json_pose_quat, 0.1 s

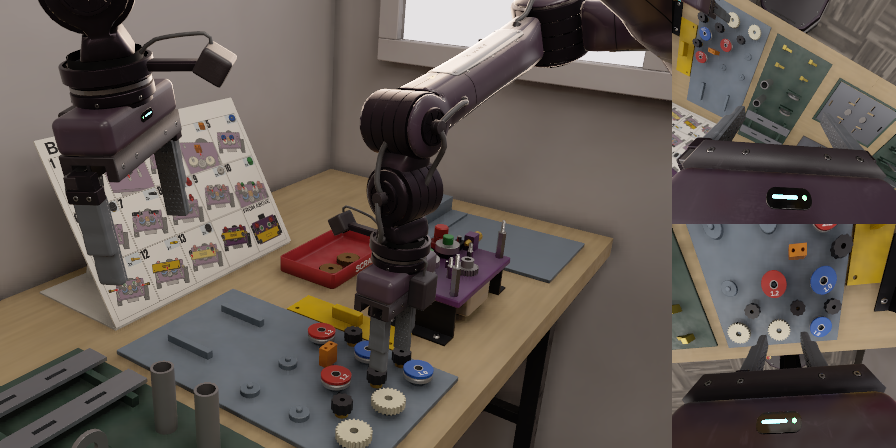R 428 6 80, 1 -1 -100, 0 -100 1, 47. L 523 288 304, -4 -14 -99, -36 92 -12, 110. Base. Camera 85 652 541, 51 -77 -38, -82 -57 3
{"right": {"position": [0.428, 0.006, 0.080], "rotation": [0.003, 1.000, -0.002, 0.007], "gripper": 0.047}, "left": {"position": [0.523, 0.288, 0.304], "rotation": [0.032, 0.183, -0.981, 0.065], "gripper": 0.110}, "base": [0.000, 0.000, 0.000]}

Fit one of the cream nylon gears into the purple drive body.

{"right": {"position": [0.419, 0.016, 0.052], "rotation": [0.000, 1.000, -0.003, 0.003]}, "left": {"position": [0.523, 0.287, 0.304], "rotation": [0.032, 0.183, -0.981, 0.064]}}
